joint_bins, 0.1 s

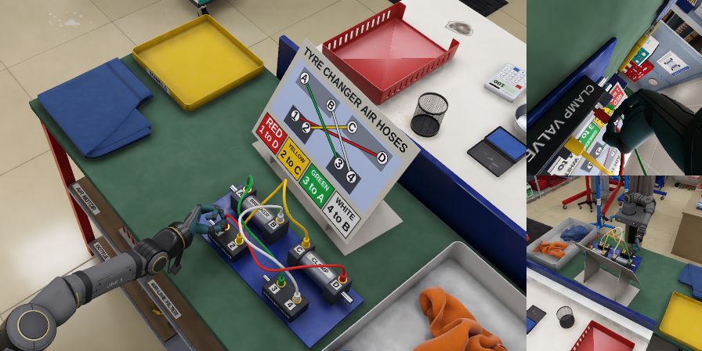R joints 106 -76 119 77 58 -15 -75, 659 297 81, 85 -49 -17, 50 87 0, 0, tips 14 30 91, 16 44 92, 5 38 53. Torso joints 527. Base. Camera 175 -355 1315, 41 45 -80, 77 -63 4

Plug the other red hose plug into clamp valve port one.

128 128 128 128 128 127 128 2 128 128 128 128 128 128 128 128 128 128 128 128 128
